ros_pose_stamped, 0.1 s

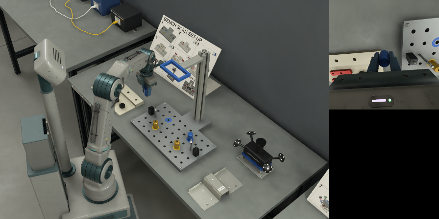R 381 366 86, 0 1 -100, 37 -93 0, 24. Base. Camera 4 -1141 1504, 21 68 -70, 96 -28 2
pose: {position: {x: 0.3807, y: 0.3663, z: 0.0863}, orientation: {x: -0.982, y: -0.190, z: -0.001, w: 0.002}}
gripper: {position: 0.0239}
base: {forward: 0.0000, left: 0.0000, turn_left: 0.000}

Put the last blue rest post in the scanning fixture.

pose: {position: {x: 0.4090, y: 0.3133, z: 0.0852}, orientation: {x: -0.982, y: -0.190, z: 0.000, w: 0.001}}
gripper: {position: 0.0002}
